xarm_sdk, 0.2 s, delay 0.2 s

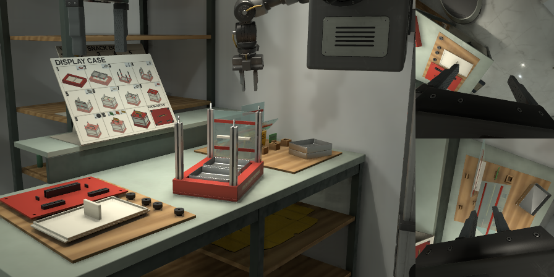R 494 -614 242, -2 -20 -98, -98 -17 5, 35. L 432 420 427, 0 0 -100, 0 100 0, 110. Base. Camera -50 1121 454, 37 -90 -22, -92 -38 0
right.set_servo_cartesian([493.6, -614.1, 242.3, 177.0, -11.2, -79.7])
right.set_gripper_position(268)
left.set_servo_cartesian([431.9, 420.1, 426.9, 180.0, 0.0, -180.0])
left.set_gripper_position(850)
base.move(0.0, 0.0, 0.0)

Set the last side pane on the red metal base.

right.set_servo_cartesian([502.6, -673.3, 239.4, 178.3, -13.7, -95.9])
left.set_servo_cartesian([431.9, 420.6, 426.7, 180.0, 0.0, -180.0])
